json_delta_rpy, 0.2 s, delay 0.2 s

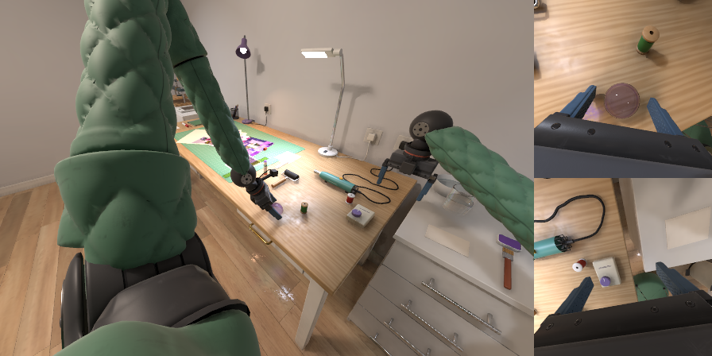R 771 135 155, 0 0 -100, 0 -100 0, 110. L 496 445 20, 47 -30 -83, -53 -85 0, 90. Camera 120 71 523, 55 62 -56, 75 -66 0

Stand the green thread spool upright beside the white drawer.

{"right": {"position": {"x": -0.5, "y": -0.4, "z": 0.6}}, "left": {"position": {"x": 2.7, "y": -2.2, "z": 34.0}, "rotation": {"roll": 0.6, "pitch": 0.9, "yaw": 0.5}}}
